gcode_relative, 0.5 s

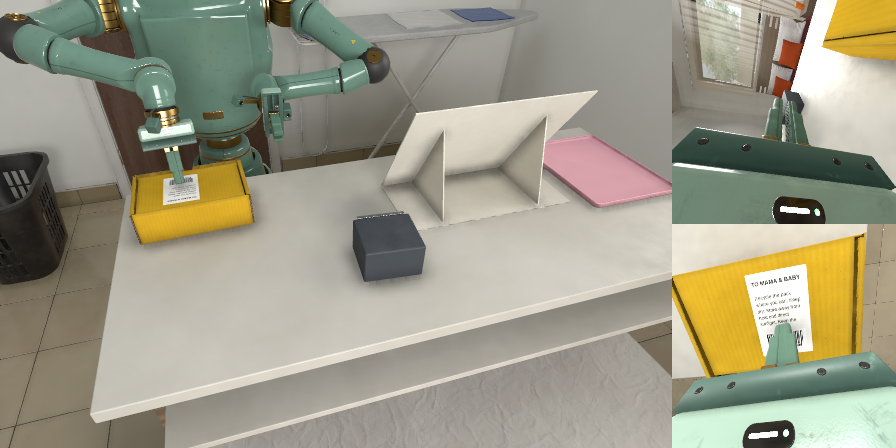R 545 -53 877, 25 5 -97, 20 -98 0, 0. L 488 179 934, 99 5 -14, -13 -3 -99, 6. Base. Camera 1430 157 1400, -77 13 -62, 17 99 -1

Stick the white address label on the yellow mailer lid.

T1 G91 G1 X0.3 Y-0.7 Z-5.4 A0.0 B0.0 C0.0 S0.2
T2 G91 G1 X0.0 Y0.0 Z0.0 A0.0 B0.0 C0.0 S8.2
